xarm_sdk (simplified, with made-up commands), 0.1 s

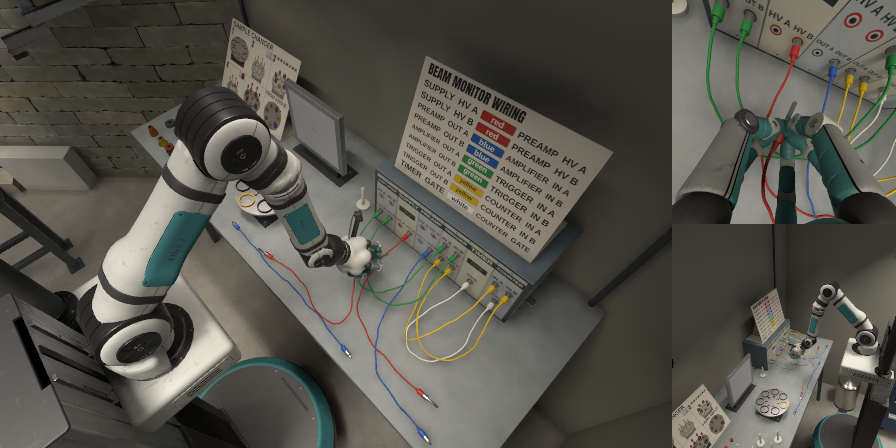R 572 -61 109, 61 -13 -78, -46 -86 -22, 9, tips 0 -12 144, 8 -3 142, 6 9 142, -4 14 145, -12 -8 145. Base. Camera 186 -435 1064, 34 46 -82, 74 -67 -7
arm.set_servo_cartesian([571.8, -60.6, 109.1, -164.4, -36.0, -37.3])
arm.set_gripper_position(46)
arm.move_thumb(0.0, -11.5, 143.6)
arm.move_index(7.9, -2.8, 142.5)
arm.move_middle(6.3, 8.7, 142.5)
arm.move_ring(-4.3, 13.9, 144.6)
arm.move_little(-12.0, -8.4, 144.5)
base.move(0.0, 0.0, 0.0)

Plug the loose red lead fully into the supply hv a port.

arm.set_servo_cartesian([613.1, -32.4, 98.4, -163.8, -37.3, -30.2])
arm.set_gripper_position(0)
arm.move_thumb(0.0, -7.1, 141.2)
arm.move_index(1.1, 0.0, 138.3)
arm.move_middle(2.2, 2.6, 138.4)
arm.move_ring(-1.4, 1.1, 138.2)
arm.move_little(-2.3, -0.5, 138.2)
base.move(0.1, 0.0, 0.0)
